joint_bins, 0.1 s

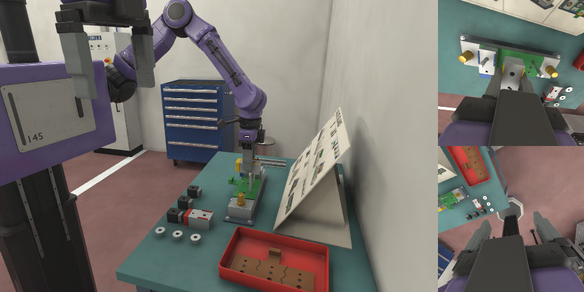R joints 145 23 60 83 99 117 -171, 478 -105 424, 0 0 -100, 0 -100 0, 94. L joints 144 27 0 103 -19 -50 32, 491 358 116, 0 0 -100, 18 -98 0, 38. Torso joints 799. Base. Camera 773 -366 468, -44 82 -35, 88 47 -2

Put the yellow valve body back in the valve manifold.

128 128 128 128 128 128 128 255 125 129 129 127 126 130 128 86 128 128 128 128
